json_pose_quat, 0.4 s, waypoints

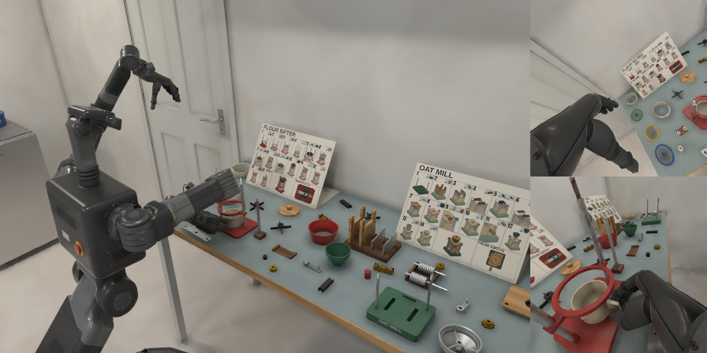R 464 -32 42, 72 10 -68, 14 -99 0, 8, tips 16 32 124, 24 55 125, 6 55 125, -10 43 56, -22 42 51. L 468 250 492, 0 0 -100, -100 0 0, 96, tips 15 12 123, 21 -106 124, 4 -106 125, -13 -107 122, -28 -104 102. Base. Camera -411 -1215 991, 61 64 -46, 70 -71 -6
{"right": {"position": [0.464, -0.032, 0.042], "rotation": [0.027, -0.915, -0.063, -0.397], "gripper": 0.008, "thumb": [0.016, 0.032, 0.124], "index": [0.024, 0.055, 0.125], "middle": [0.006, 0.055, 0.125], "ring": [-0.010, 0.043, 0.056], "little": [-0.022, 0.042, 0.051]}, "left": {"position": [0.468, 0.250, 0.492], "rotation": [0.000, 0.708, -0.707, 0.000], "gripper": 0.096, "thumb": [0.015, 0.012, 0.123], "index": [0.021, -0.106, 0.124], "middle": [0.004, -0.106, 0.125], "ring": [-0.013, -0.107, 0.122], "little": [-0.028, -0.104, 0.102]}, "base": [0.000, 0.000, 0.000]}

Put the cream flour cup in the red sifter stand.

{"right": {"gripper": 0.035, "thumb": [0.016, 0.022, 0.124], "index": [0.024, 0.073, 0.125], "middle": [0.006, 0.070, 0.125], "ring": [-0.010, 0.041, 0.061], "little": [-0.021, 0.040, 0.055]}}
